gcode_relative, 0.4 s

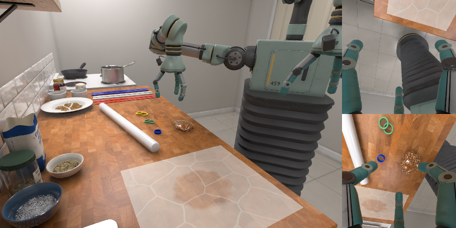R 296 -428 150, 0 -1 -100, -50 87 -1, 87, tips 0 -55 147, 43 25 148, -43 25 148. L 446 9 243, 0 0 -100, 0 -100 0, 142, tips 0 82 147, 71 -41 147, -71 -41 147. Camera 986 -176 361, -87 -32 -37, -35 94 2

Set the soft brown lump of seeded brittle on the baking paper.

T1 G91 G1 X-17.3 Y28.2 Z-60.9 A0.1 B0.3 C14.6 S110.3
T1 M100 (thumb) 0.0 -7.4 0.0
T1 M100 (index) 10.1 5.4 -0.1
T1 M100 (middle) -10.1 5.4 -0.1
T2 G91 G1 X0.0 Y-0.5 Z0.0
